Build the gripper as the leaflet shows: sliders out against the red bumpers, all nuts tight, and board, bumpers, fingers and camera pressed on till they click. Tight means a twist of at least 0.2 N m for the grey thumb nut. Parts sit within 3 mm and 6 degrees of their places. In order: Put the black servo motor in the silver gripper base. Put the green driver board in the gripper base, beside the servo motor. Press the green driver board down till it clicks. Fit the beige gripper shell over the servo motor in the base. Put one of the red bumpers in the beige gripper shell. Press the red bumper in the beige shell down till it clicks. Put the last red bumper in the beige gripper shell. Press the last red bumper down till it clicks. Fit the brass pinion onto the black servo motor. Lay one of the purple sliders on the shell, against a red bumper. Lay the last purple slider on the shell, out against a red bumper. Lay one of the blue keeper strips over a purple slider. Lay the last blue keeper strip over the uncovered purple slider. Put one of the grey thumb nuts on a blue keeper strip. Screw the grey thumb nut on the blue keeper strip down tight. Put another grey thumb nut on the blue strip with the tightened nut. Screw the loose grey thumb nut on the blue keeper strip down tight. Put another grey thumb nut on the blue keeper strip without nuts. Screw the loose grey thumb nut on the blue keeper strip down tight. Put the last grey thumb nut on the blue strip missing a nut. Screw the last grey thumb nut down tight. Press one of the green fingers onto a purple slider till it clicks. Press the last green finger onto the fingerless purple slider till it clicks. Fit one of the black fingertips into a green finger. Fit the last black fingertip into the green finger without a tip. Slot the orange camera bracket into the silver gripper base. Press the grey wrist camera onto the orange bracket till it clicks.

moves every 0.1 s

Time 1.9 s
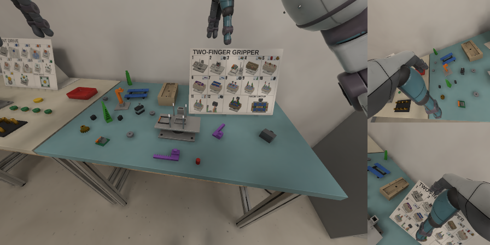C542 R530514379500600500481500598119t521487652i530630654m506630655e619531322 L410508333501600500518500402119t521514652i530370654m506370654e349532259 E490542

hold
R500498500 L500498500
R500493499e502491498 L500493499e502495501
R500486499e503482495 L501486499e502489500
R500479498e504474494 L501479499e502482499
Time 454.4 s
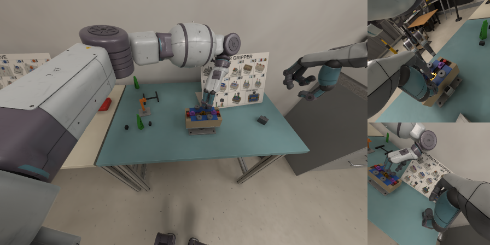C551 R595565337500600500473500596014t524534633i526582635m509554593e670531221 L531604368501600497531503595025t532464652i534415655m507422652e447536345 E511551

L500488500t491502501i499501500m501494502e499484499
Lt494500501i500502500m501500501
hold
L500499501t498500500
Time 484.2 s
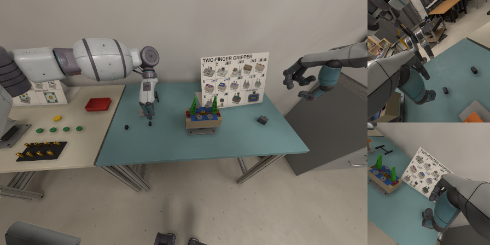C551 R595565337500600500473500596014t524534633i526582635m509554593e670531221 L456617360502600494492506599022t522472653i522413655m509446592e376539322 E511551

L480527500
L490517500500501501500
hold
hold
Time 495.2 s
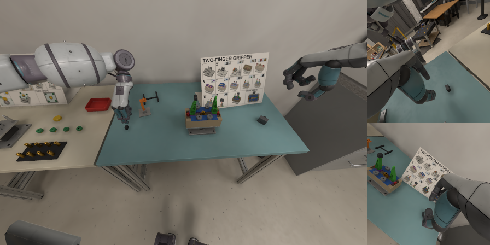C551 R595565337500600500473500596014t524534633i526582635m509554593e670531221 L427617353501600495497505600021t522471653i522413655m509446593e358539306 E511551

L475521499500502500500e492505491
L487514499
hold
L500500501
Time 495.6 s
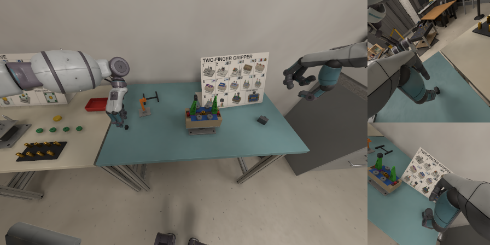C551 R595565337500600500473500596014t524534633i526582635m509554593e670531221 L420622353502600495499505600021t522471653i522413655m509446593e355540303 E511551

hold
L500500500
L500505500
L501516500500500501500
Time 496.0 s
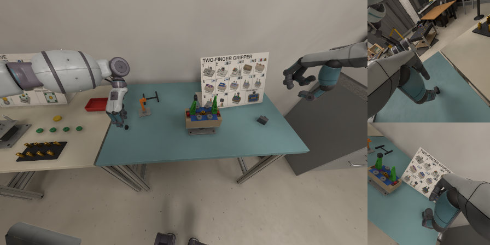C551 R595565337500600500473500596014t524534633i526582635m509554593e669531221 L420623353501600495499505600021t522471653i522413655m509446593e355541303 E511551

L501524500
L501525500
L500520501
L500516500
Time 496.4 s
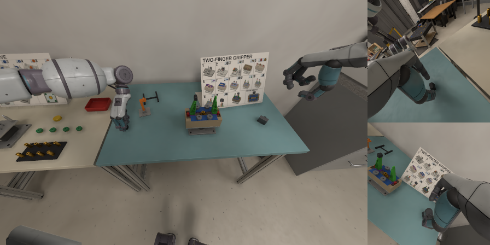C551 R595565337500600500473500596014t524534633i526582635m509554593e669531221 L420632353500600494499506600021t522471653i522413655m509446593e357544305 E511551

L500509500
hold
L500501500
hold
hold
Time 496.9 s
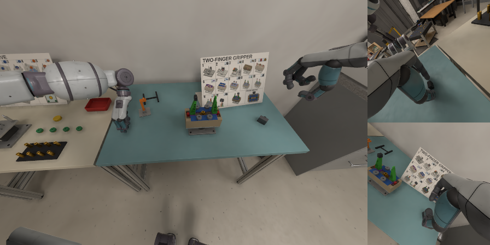C551 R595565337500600500473500596014t524534633i526582635m509554593e669531221 L420635353500600495499505600021t522471653i522413655m509446593e357545305 E511551

Lt499499500i500502500
Lt500495500i501505500
Li501505500
Li501505500
Lt500496500i501505500
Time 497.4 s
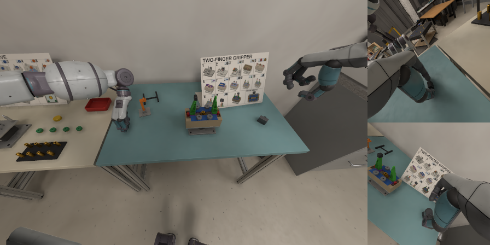C551 R595565337500600500473500596014t524534633i526582635m509554593e669531221 L420635353500600495499505600015t522467653i523418655m509446593e357545305 E511551

Li500505500
Lt499496500i500505500
Lt499496500i500505500
Lt500496500i501505500
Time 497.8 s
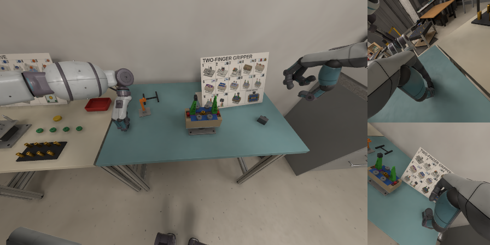C551 R595565337500600500473500596014t524534633i526582635m509554593e669531221 L420635353500600495499505600008t521463653i524424655m509446593e357545305 E511551

Lt500499500i500501500
Lt501497499i501504499m500500499
Lt501492498i501508498m500500496
L500500500t501489497i502511496
L500498500m500500496
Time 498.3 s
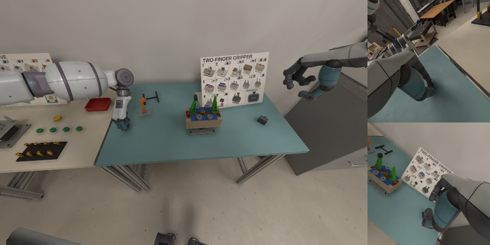C551 R595565337500600500473500596014t524534633i526582635m509554593e669531221 L420635353500600495499505600006t521462653i524426655m509445590e357545305 E511551

L500496500t501489497i502511497m500500496
L500491500i501510497m500500496e499494499
L500487500m500500496e498493498
L500481500e497492497
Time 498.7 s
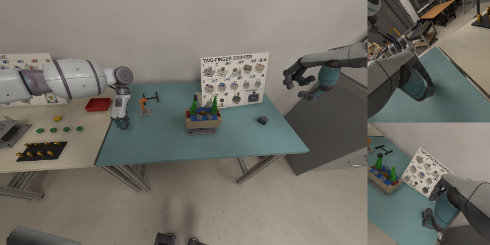C551 R595565338500600501473500596014t524534633i526582635m509554593e670531221 L420632353500600495499505600006t521462653i524426655m509445585e357544305 E511551

L500481499m500500496e497493498
L500485500
Lm500500496
hold
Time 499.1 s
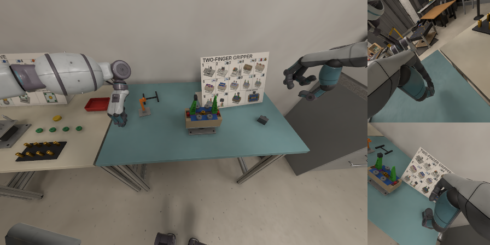C551 R595564337500600500473500596014t524534633i526582635m509554593e669531221 L420625353500600495499505600006t521462653i524426655m509445581e356541304 E511551

Lm500499497
hold
hold
L510489500
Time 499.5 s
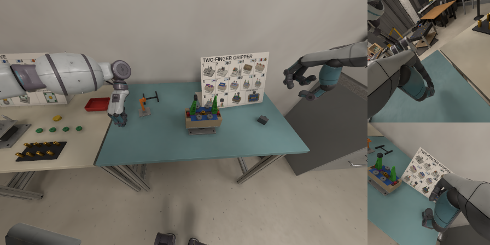C551 R595564337500600500473500596014t524534633i526582635m509554593e669531221 L420626353500600495499505600006t521462653i524426655m509444578e356541304 E511551

L520477501500499500500
L532468502
L538468502500498501500e515489516
L544469502e519488519
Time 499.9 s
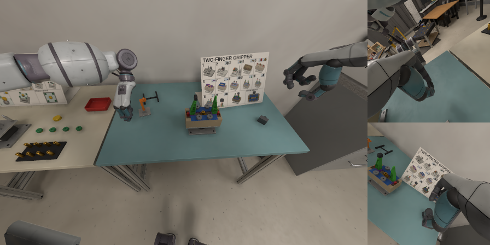C551 R595564337500600500473500596014t524534633i526582635m509554593e670531221 L433613354500600495497505600006t521462653i524426655m509444578e360538308 E511551

L545470502500498500500e521488520
L546471502500498500500e522490520
L546472501500498500500e525490521
L547472502500498500500e525490520
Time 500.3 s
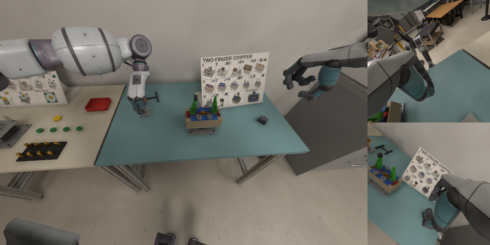C551 R595565338500600500473500596014t524534633i526582635m509554593e670531221 L452602355499600495494504600006t521462653i524426655m509444578e369535317 E511551

L547472502e528489521
L547475502500498500500e530489521
L548474502500498500500e531488520
L548475502500498500500e532489519
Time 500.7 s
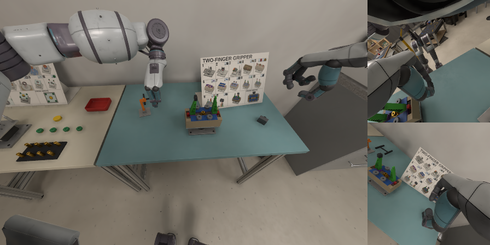C551 R595565338500600500473500596014t524534633i526582635m509554593e669531221 L471591356498600495492504600006t521462653i524426655m509444578e381529326 E511551

L548477502500498500500e534491519
L549476502501498499500e536488518
L549478502501498500500e537489517
L550479502500498500500e539490516
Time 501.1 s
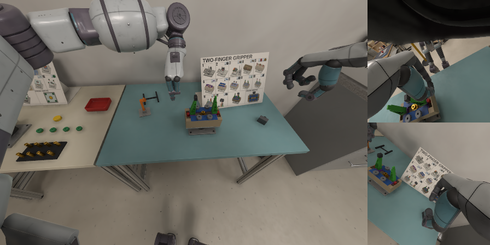C551 R595565337500600500473500596014t524534633i526582635m509554593e670531221 L491581357498600496489504599006t521462653i524426655m509444578e396525333 E511551

L551481502500498500500e541490515
L552481502e542488513
L552483502501498499500e543490512
L552487502e545492511
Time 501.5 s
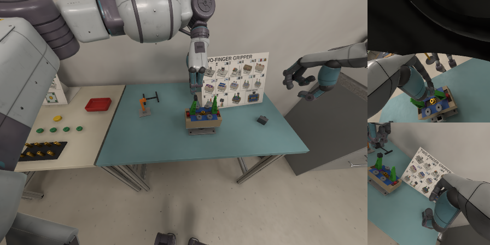C551 R595565338500600500473500596014t524534633i526582635m509554593e669531221 L512574358498600496486504599006t521462653i524426655m509444578e414521340 E511551

L552491502501498500500e547495510
L549497502e545498508
L545503502501498500500e540502506
L535511501e530505504
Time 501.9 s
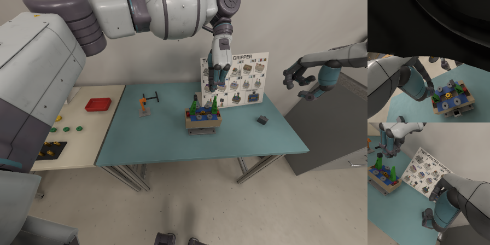C551 R595565338500600500473500596014t524534633i526582635m509554593e669531221 L532573359497600496484503599006t521462653i524426655m509444578e432520343 E511551

L524517501e521508503
L512519501500499499500e510509502
L505516501
L501511500
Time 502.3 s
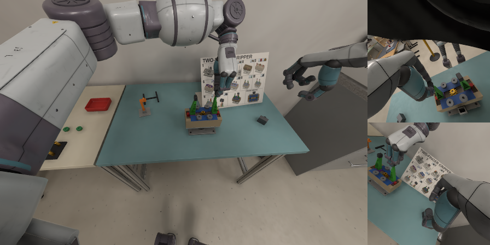C551 R595565338500600500473500596014t524534633i526582635m509554593e670531221 L537580359498600496483504598006t521462653i524426655m509444578e438523344 E511551

hold
hold
hold
L500501500499500501500
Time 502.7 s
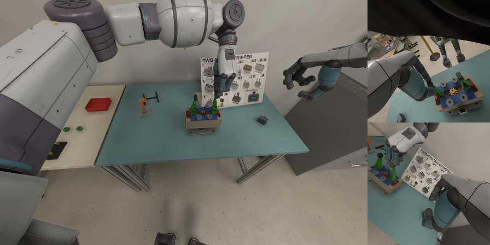C551 R595565338500600500473500596014t524534633i526582635m509554593e669531221 L537581359498600496483504599006t521462653i524426655m509444578e438524344 E511551

L500502501498500501500
L500503501
L500504500
L500504500
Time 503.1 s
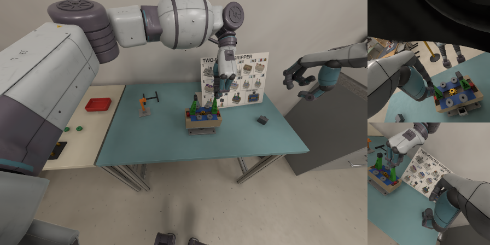C551 R595565337500600500473500596014t524534633i526582635m509554593e669531221 L537582359497600494483505598006t521462653i524426655m509444578e439525344 E511551

L500504500
L500503500
hold
hold
hold
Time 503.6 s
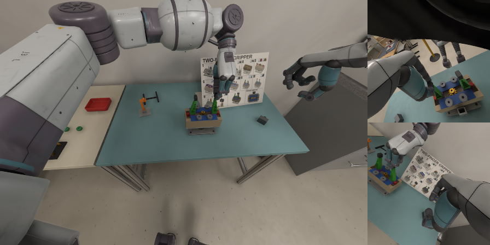C551 R595565338500600500473500596014t524534633i526582635m509554593e669531221 L537583359497600494483505598006t521462653i524426655m509444578e439525344 E511551

L500503500
L500506499
L500507499
L500505500
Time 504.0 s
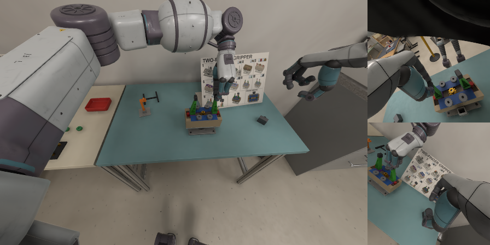C551 R595565338500600500473500596014t524534633i526582635m509554593e670531221 L537585359497600494483505598006t521462653i524426655m509444578e439527344 E511551

hold
hold
L501501500
hold
hold
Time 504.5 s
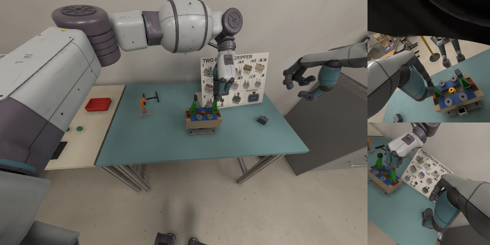C551 R595565338500600500473500596014t524534633i526582635m509554593e670531221 L537585359497600494483505598007t522462653i524426655m509444578e439527345 E511551

L500501500t501494499i501505499
Lt499500500i500501500
Lt500501500i500499500
hold
Lt500501500i500499500
L499499500i500499500
L491489502500499500500t500505500i499494500m500500501e492492499
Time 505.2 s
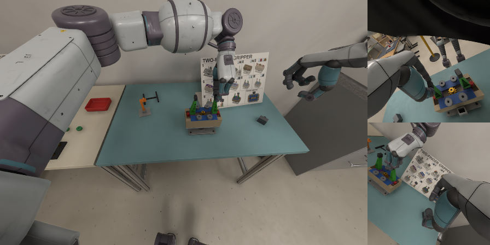C551 R595565337500600500473500596014t524534633i526582635m509554593e669531221 L537586359497600494483505598010t521464653i524424655m509444578e439527345 E511551

L482479505500498500500t500510500i498489500m500500502e482487497
L467476509500497499500t500510500i498488500m500501509e470487496
L456483512500497499500t500506500m500501506e460492494
L448491515500497499500m500500507e456497493
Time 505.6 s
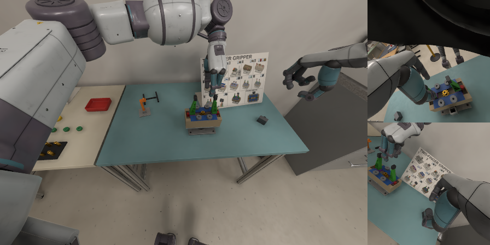C551 R595565338500600501473500596014t524534633i526582635m509554593e669531221 L525578362498600495480505598025t521473653i522412655m509445585e428522343 E511551

L447496515500497500500m500500506e457501492
L447499515499497500500m500500503e458500490
L448502514499497500500m500500503e460501489
L448503515500497500500m500500503e461504488
